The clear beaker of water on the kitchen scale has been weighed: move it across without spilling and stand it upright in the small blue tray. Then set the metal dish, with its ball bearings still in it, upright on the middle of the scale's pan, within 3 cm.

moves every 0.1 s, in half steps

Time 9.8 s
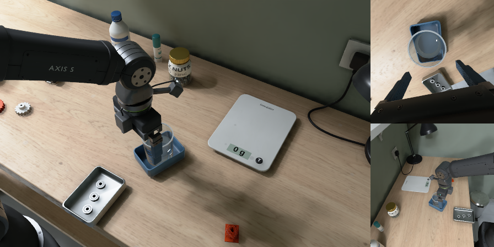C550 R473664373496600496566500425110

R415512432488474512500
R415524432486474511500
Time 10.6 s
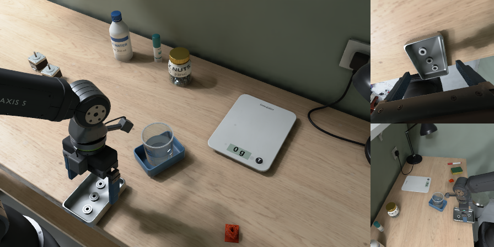C550 R447675351487597480585500447110

R498506499
hold
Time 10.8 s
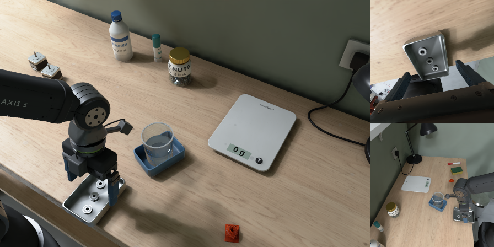C550 R446676350487597479585500447110

hold
R501508503
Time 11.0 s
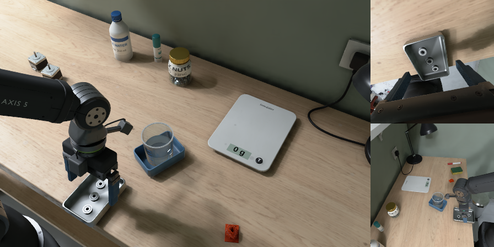C550 R446676350487597479585500447110

R501520507
R500532504
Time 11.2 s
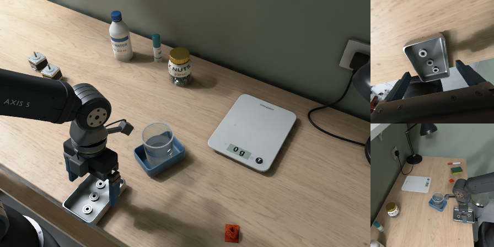C550 R446678351487597479585500447110

R499538502
R500534500
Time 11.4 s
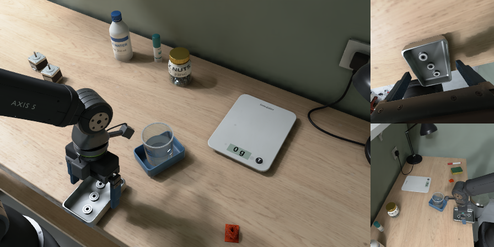C550 R446681351487597479585500447110

R502524501
R500512500
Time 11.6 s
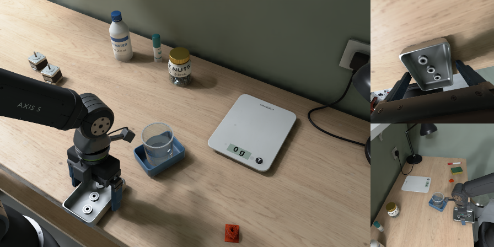C550 R446685351487597479585500447110

hold
hold
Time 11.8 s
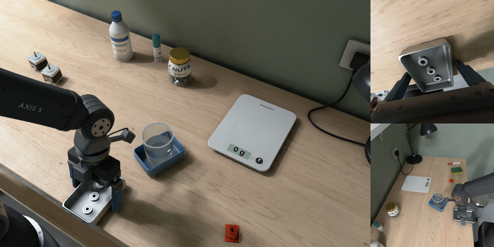C550 R446685351487597479585500447110

R500500500500500500469
hold
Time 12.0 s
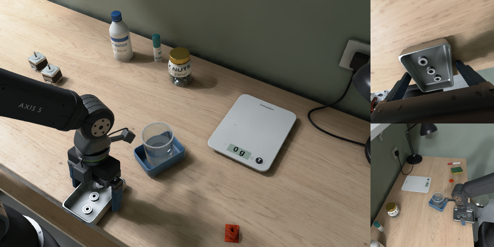C550 R446685351487597479585500447110

hold
hold
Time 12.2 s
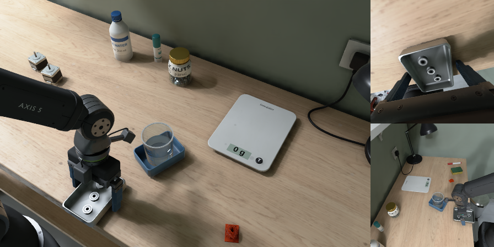C550 R446685351487597479585500447110

hold
hold
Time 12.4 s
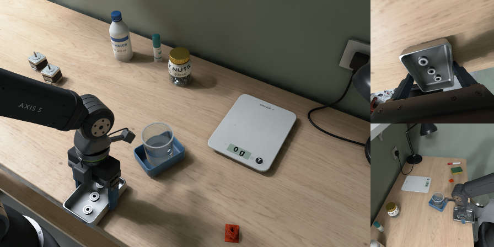C550 R446685351487597479585500447090

hold
hold
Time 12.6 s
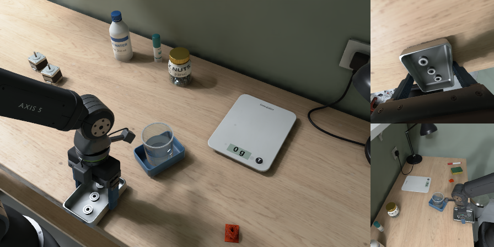C550 R446685351487597479585500447089

R500484500
R502466501
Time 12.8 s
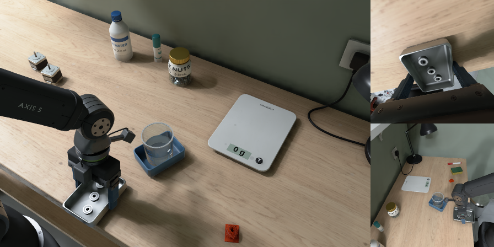C550 R446684351487597479585500447089

R505442503
R513428506
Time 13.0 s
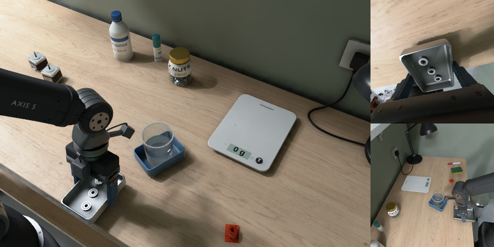C550 R447679352487597479585500447089

R520438509
R525464514
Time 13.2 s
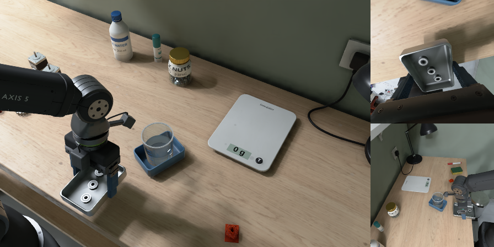C550 R449672352487597480585500447089

R517486510
hold
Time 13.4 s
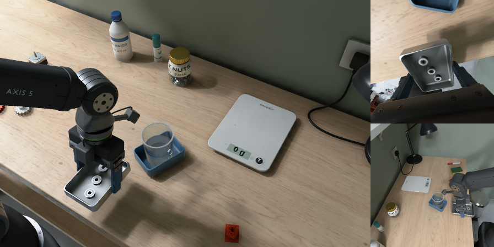C550 R451670354487597479585500447089

hold
R500498500
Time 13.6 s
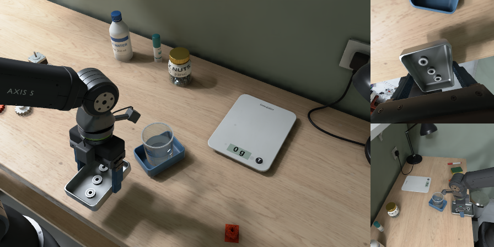C550 R451670354487597479585500447089

R500496500
R502482501
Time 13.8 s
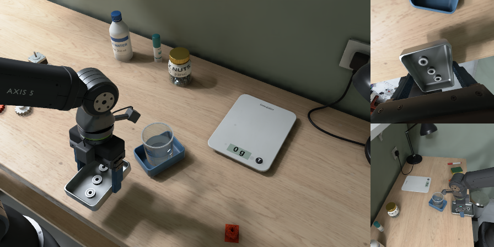C550 R451670354487597479585500447089

R506466501
R521442503
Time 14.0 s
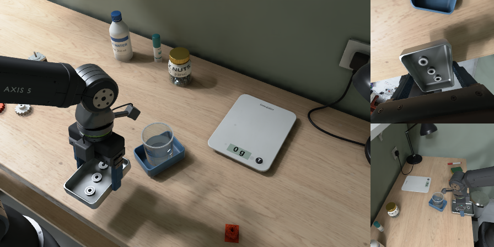C550 R451668354487597479585500447089

R537428506
R564432514
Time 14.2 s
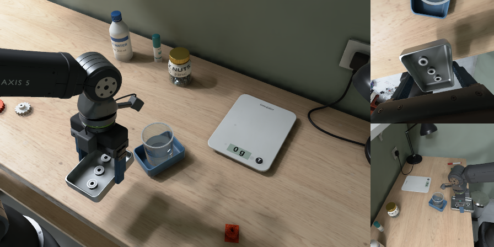C550 R455659354487597480585500447089

R586452518
R603474521
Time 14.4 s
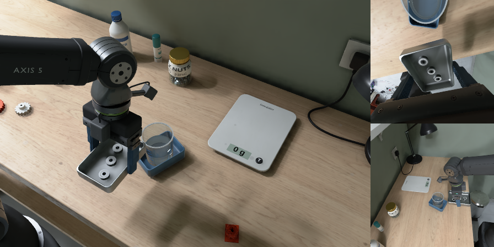C550 R464654356487597480585500447089

R607490521
R610502524
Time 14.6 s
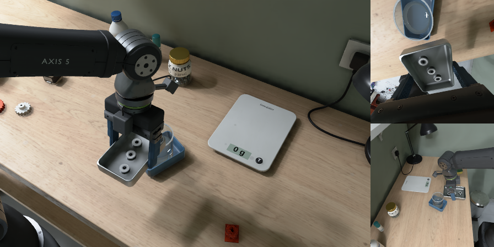C550 R474653358487597479585500447089

R609508526
R607512531
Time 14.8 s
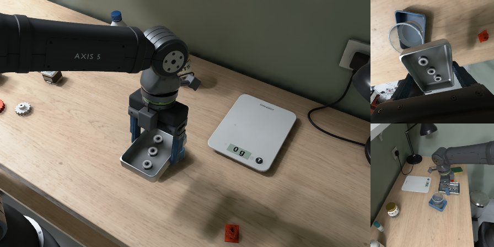C550 R486653361487597479585500447089

R606512538
R603512545
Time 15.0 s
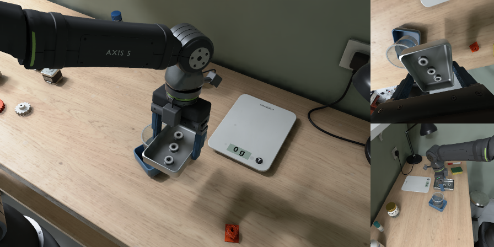C550 R494654364487597479585500447089

R598510550
R597512558
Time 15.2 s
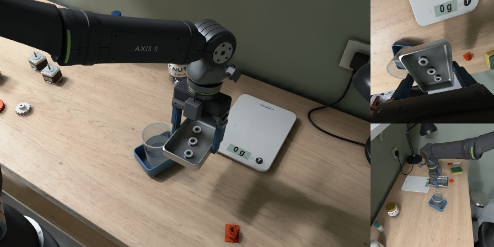C550 R507656370487597479585500447089

R592510562
R592512569
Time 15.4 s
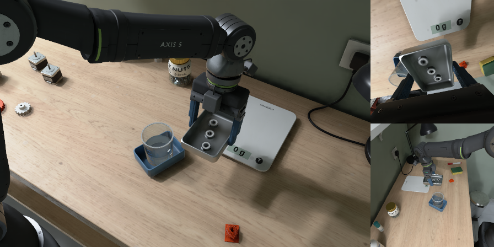C550 R517657376487597479585500447089

R588512571
R583518573
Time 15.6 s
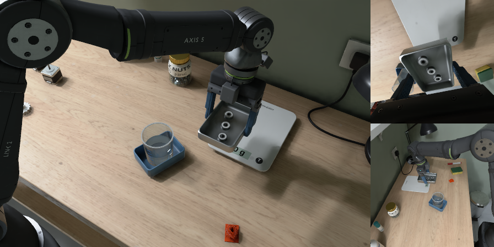C550 R526658384487597479585500447089

R578526574
R574540569
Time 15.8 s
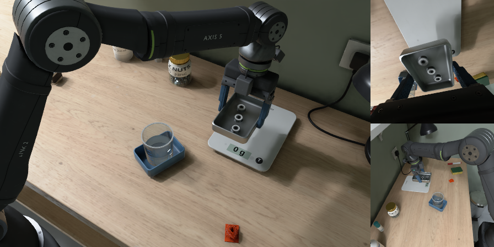C550 R534661391487597479585500447089

R567556564
R550568549
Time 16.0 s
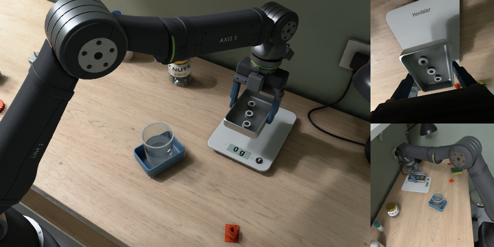C550 R541666398487597479585500447089

R533568533
R518558517
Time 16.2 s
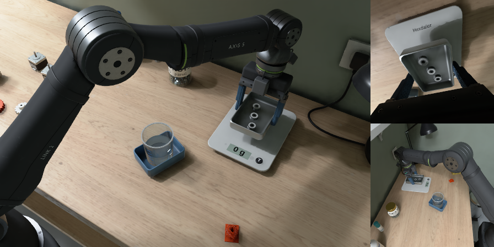C550 R544672401487597479585500447089

R509542509
R503528503
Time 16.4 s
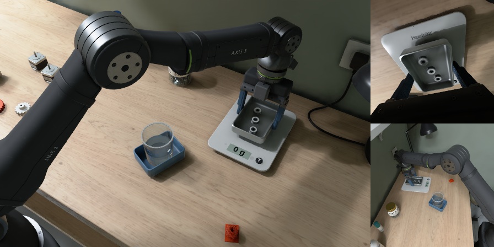C550 R546678402487597479585500447089

R502520501
hold
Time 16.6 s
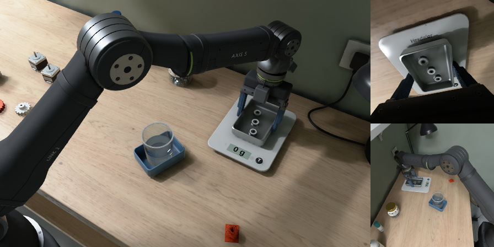C550 R546681403487597479585500447089

hold
R498500499
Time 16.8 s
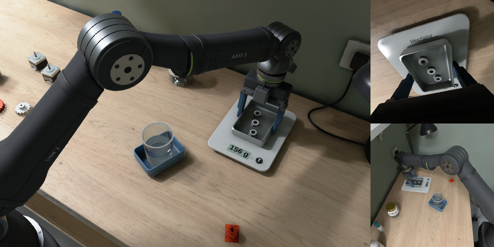C550 R546681403487597479585500447089

hold
R500502500500500500514
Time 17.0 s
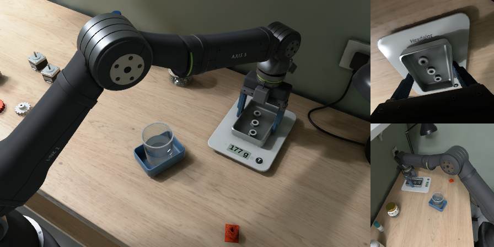C550 R546681402487597479585500447089

R500502500
hold
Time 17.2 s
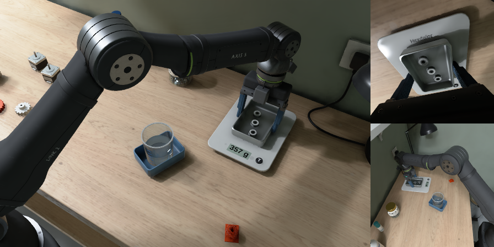C550 R546681403487597479585500447097

hold
hold
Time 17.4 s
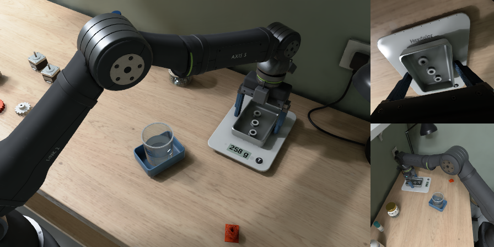C550 R546681402487597479585500447103

hold
R503484503500500500507
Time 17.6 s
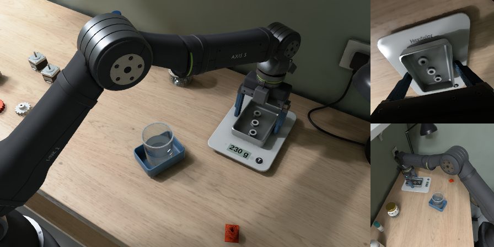C550 R546681402487597479585500447103

R504466506
R508440512
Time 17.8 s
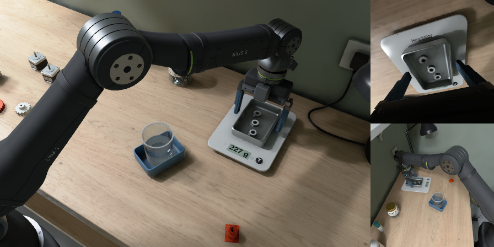C550 R546678403487597479585500447110

R510422518
R512410521
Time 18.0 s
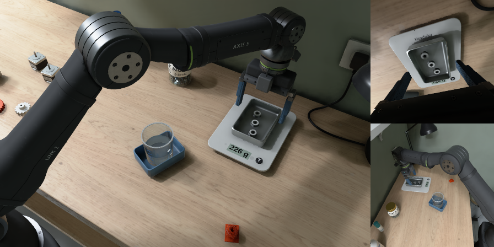C550 R547672404487597480585500447110

R513410519
R509432513
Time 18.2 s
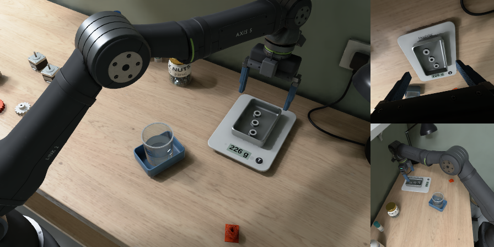C550 R549660407487597480585500447110

R505454509
R502478505
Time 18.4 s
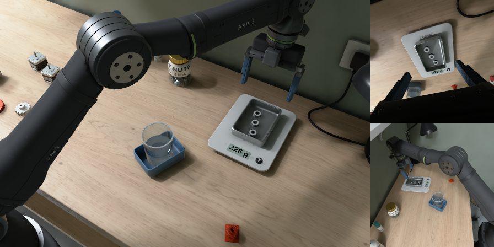C550 R549655408487597480585500447110

R501492503
hold
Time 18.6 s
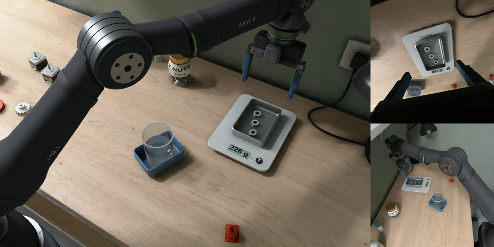C550 R549654408487597480585500447110

hold
hold
